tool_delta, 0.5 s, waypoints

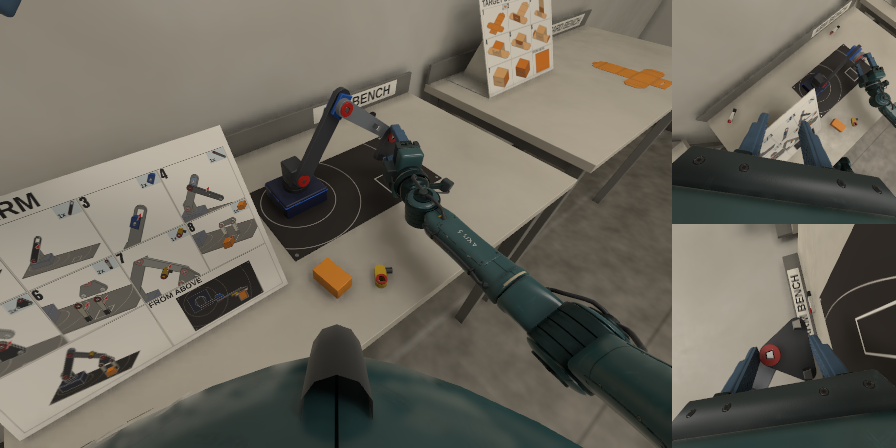R 132 411 617, -13 0 99, -1 100 0, 69. L -289 57 303, 5 82 57, 95 13 -28, 43. Base. Head 0 48. Camera 519, 0 74 67, 100 0 0

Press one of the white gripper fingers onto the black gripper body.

R501501499501500500516 L500501500 B500500500
